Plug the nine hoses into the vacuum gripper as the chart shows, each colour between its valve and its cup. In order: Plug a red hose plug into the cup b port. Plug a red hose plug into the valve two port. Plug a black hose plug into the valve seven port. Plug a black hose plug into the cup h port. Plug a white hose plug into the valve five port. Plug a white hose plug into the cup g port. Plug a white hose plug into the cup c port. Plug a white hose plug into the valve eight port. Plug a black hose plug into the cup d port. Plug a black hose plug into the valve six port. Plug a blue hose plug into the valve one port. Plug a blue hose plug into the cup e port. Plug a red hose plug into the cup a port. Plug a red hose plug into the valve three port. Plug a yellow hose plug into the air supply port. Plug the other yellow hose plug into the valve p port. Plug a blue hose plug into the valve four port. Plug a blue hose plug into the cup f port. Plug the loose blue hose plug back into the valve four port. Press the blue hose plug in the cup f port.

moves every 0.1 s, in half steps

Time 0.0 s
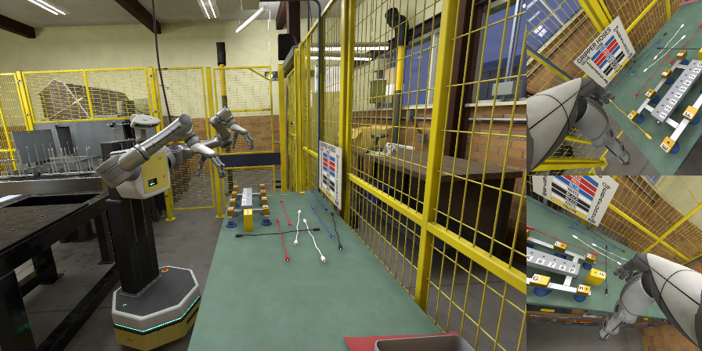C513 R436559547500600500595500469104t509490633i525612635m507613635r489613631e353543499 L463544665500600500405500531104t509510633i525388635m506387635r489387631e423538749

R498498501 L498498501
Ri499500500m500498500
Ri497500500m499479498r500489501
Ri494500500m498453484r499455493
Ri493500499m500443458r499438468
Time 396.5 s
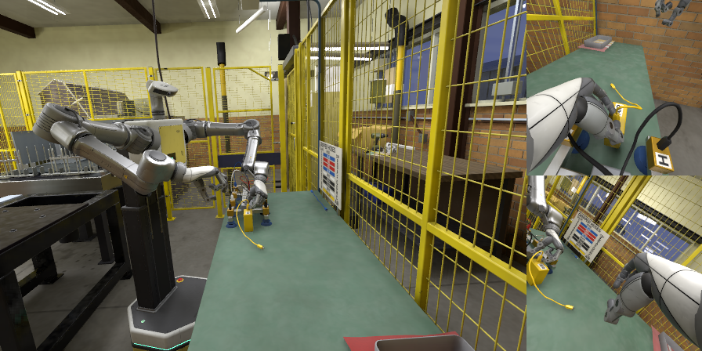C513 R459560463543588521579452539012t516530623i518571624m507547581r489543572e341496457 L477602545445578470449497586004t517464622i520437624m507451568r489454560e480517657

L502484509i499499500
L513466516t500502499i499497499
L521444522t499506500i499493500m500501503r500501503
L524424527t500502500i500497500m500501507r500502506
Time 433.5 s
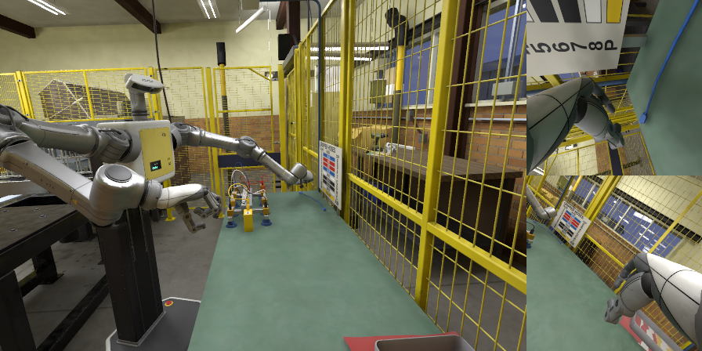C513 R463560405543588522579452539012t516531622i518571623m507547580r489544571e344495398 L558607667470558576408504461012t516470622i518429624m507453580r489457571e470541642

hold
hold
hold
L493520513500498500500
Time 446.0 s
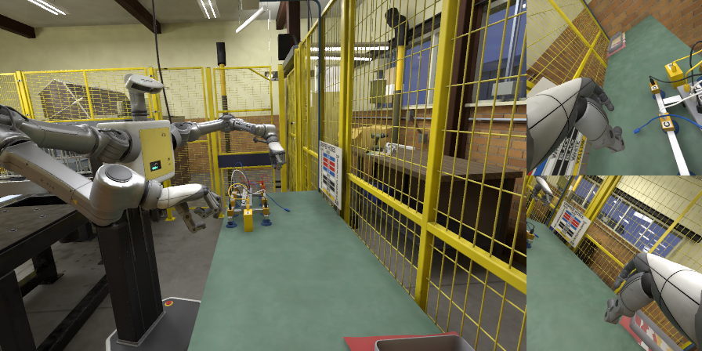C513 R463560405543588522579452539012t516531622i518571623m507547580r489544571e344496398 L514568599503600494460507591021t515475622i517423624m507453580r489457572e441507683

L547576471517514473500t501498500i501505500
L539592475514510479500t501496500
L534598480508506484500t501495500
L526602486505504487500t500496499i500505498m500500499r500500499e525562473
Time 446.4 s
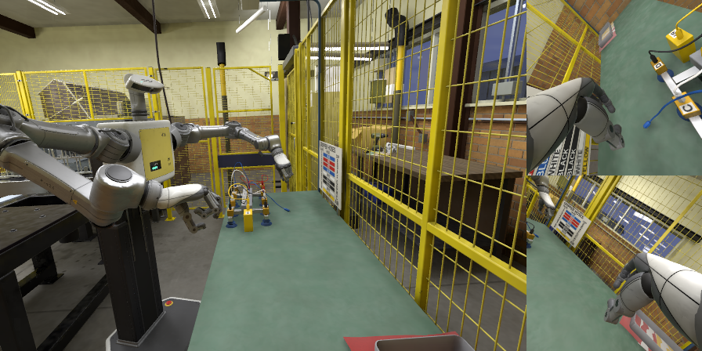C513 R463560405543588522579452539012t516531622i518571623m507547580r489544571e344496398 L526587593520598505470501595014t516471622i518428624m507453580r489457572e450519677

L521598489505502489500t500499500i500501500m499500500r500500499
L515582491504502493500r500500501
L512564493503502495500m500500501r500500501
L505536497501500496500
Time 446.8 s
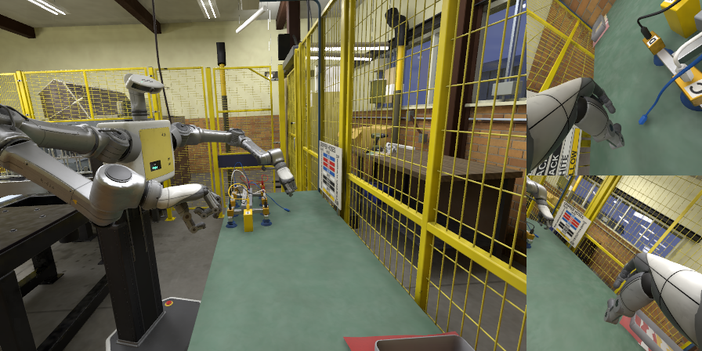C513 R463560405543588522579452539012t516531622i518571623m507547580r489544571e344495398 L530604591525597508472499596012t516470622i518430624m506453580r489457572e454530672

L500512500
hold
hold
L493520502500504500500
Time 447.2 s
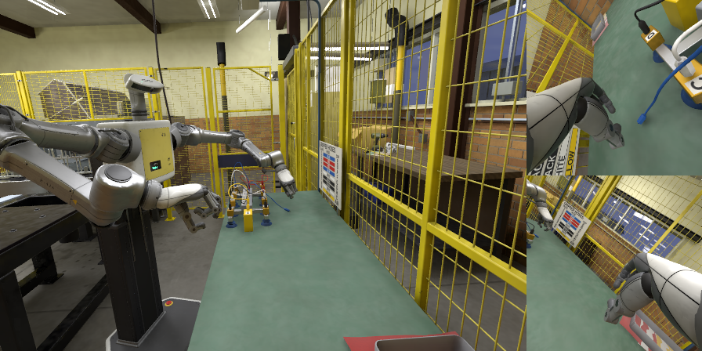C513 R463560405543588522579452539012t516531622i518571623m507547580r489544571e344495398 L530606590526596508471500596013t516470622i518429624m507453580r489457572e454531671

L491544502500508502500
L487558501500510502500
L485558500500508502500
L482552499500506502500
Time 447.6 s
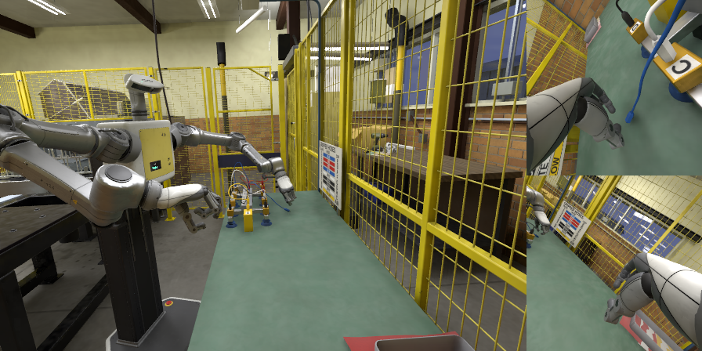C513 R463560405543588522579452539012t516531622i518571623m507547580r489544571e344495398 L528616590525597506477500597013t516470622i518429624m507453580r489457572e454536670

L482540499
L485528500498502500500
L488520499
L492510500
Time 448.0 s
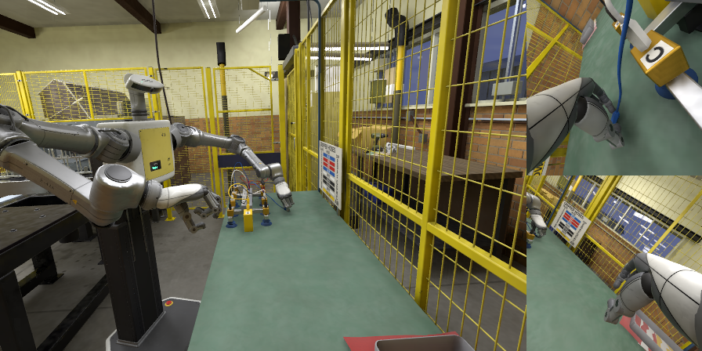C513 R463560405543588522579452539012t516531622i518571623m507547580r489544571e344495398 L526623590524597505479500598013t516470622i518429624m507453580r489457572e453540669

L496502501
hold
Lt500498500i500502500
Lt501495500i500506500
Lt501495500
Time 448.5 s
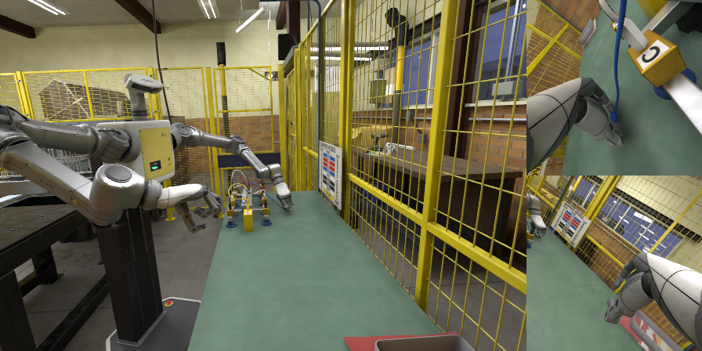C513 R463560405543588522579452539012t516531622i518571623m507547580r489544571e344495398 L525624590524597505479500598008t517467623i518433624m507453580r489457572e453540670

Lt501494500i501506500
Lt501495500i501506500
Lt501495500i501506500
Lt500497499i500504498m500500499r500500499
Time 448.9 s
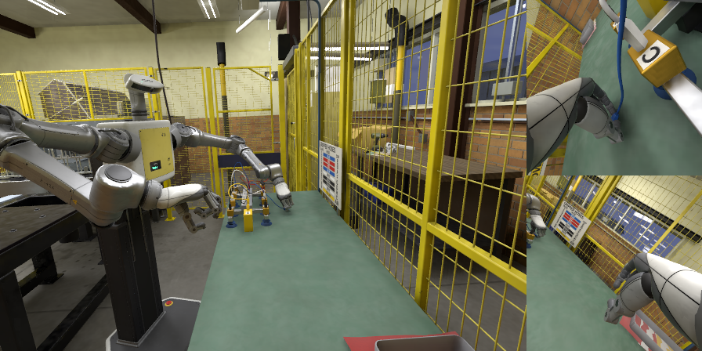C513 R463560405543588522579452539012t516531622i518571623m507547580r489544571e344495398 L525624590524597505479500598002t517463623i519437626m507453580r489457572e453540670

Lt501492496i502509494m500500497r500500497
Lt501487494i502513491m500500496r500500497
Lt501486495i502513493r500500497
Lt501486496m500500497r500500497
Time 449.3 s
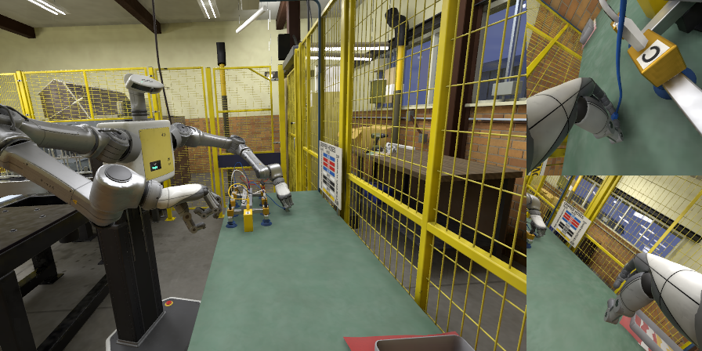C513 R463560405543588522579452539012t516531622i518571623m507547580r489544571e344495398 L525624590524597505479500598001t518462622i519438623m507453576r489456568e453540670

Lt501487496m500500497r500500497
Lt501487495m500500497r500500497
Lt501487495m500500497r500499497
Lt501487495m500500497r500499497
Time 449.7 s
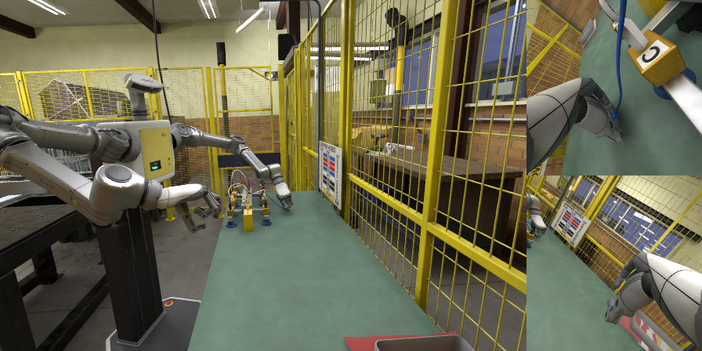C513 R463560405543588522579452539012t516531622i518571623m507547580r489544571e344495398 L525624590524597505479500598001t518462622i519437624m507453572r489456564e453540670

Lt501487495m500500497r500499497
Lt501487495m500500497
L498496501t501487495m500499498r500499498
L498490501t501487496m500499498
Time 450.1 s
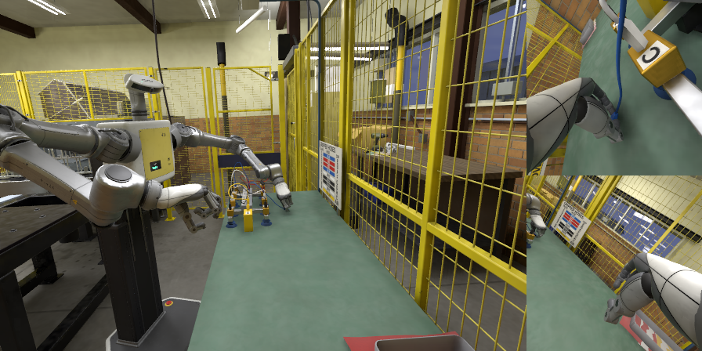C513 R463560405543588522579452539012t516531622i518571623m507547580r489544571e344495398 L525624590524597505479500598001t518462622i519437624m507453569r489455561e453540670

L498478501t501487496m500499499r500498499
L498468501t501487495m500499499
L498456500t501487495
L498452500t501487495
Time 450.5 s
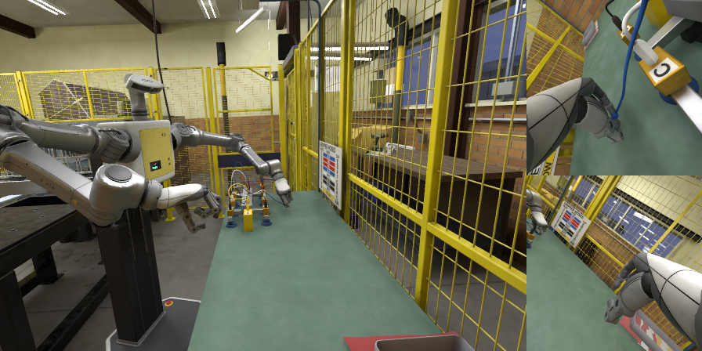C513 R463560405543588522579452539012t516531622i518571623m507547580r489544571e344495398 L525616590525597505479500598001t518462622i519437624m507451568r489453560e453537671

L498466501t501487495
Lt501487495
Lt501487495
Lt501487496
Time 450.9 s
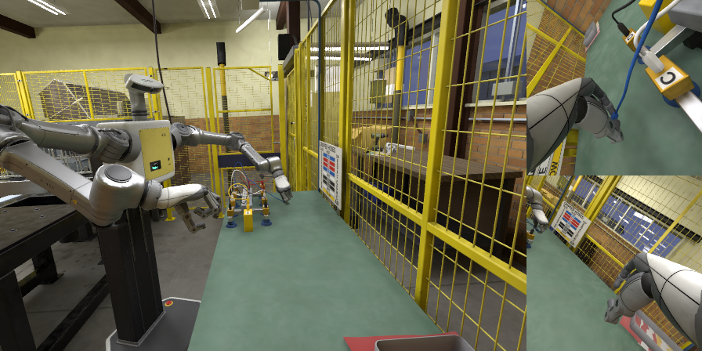C513 R463560405543588522579452539012t516531622i518571623m507547580r489544571e344495398 L525614590524597505479500598001t518462622i519437624m507451568r489453560e452535672

Lt501487496
Lt501487495
L493486504503500503500t501487495
L484464506508502510500t501487495e511462497
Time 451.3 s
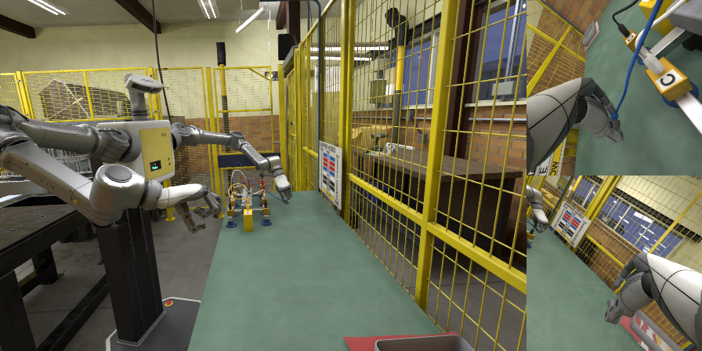C513 R463560405543588522579452539012t516531622i518571623m507547580r489544571e344495398 L525613590524597506479499598001t518462622i519437624m507451568r489453560e453534672

L475438510512504519500t501487495
L468418512516504527500t501487495
L463410515517506529500t501487496
L461406515516510533500t501487496
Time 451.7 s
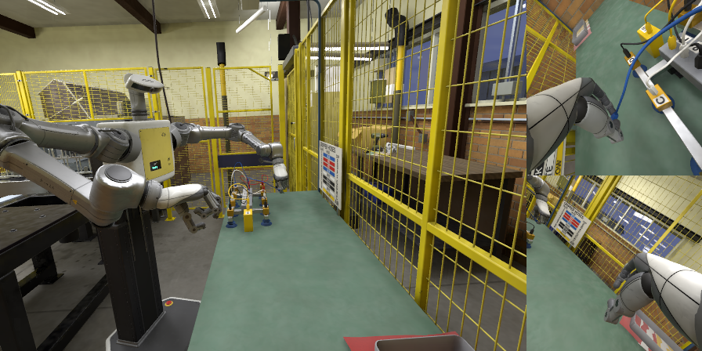C513 R463560405543588522579452539012t516531622i518571623m507547580r489544571e344495398 L517596593506598516484485598001t518462622i519437624m507451568r489453560e455521672

L458408518514512535500t501487495
L453412521512512534500t501487495
L445422523512514534500t501487495
L438430525510516535500t501487496
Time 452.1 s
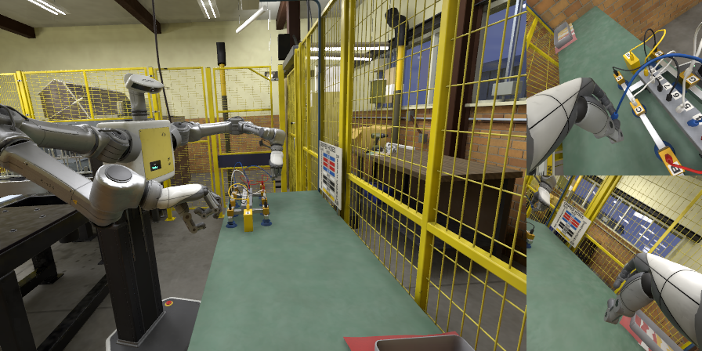C513 R463560405543588522579452539012t516531622i518571623m507547580r489544571e344495398 L508581597488596524496476597001t518462622i519437624m507451568r489453560e455511671

L431440528507518537500t501487496
L428448531503518536500t501487495e496472501
L423456536504518534500t501487495e490478508
L416462538502518533500t501487495e489486510
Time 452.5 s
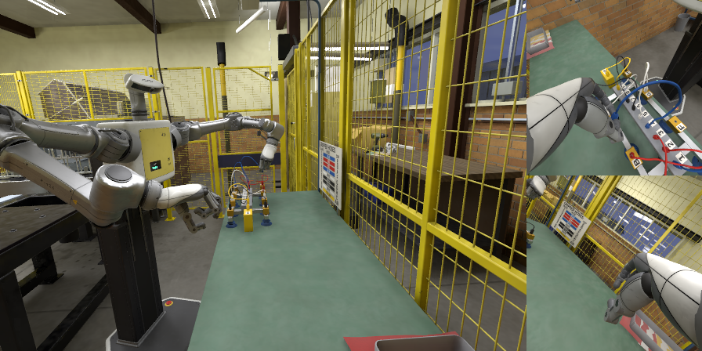C513 R463560405543588522579452539012t516531622i518571623m507547580r489544571e344495398 L490568604468590530517474595001t518462622i519437624m507451568r489453560e453505673

L410470539499518535500t501487495e484490514
L407478540497520534500t501487495
L405486542495520534500t501487496i503513493
L405494542494520533500t501487496
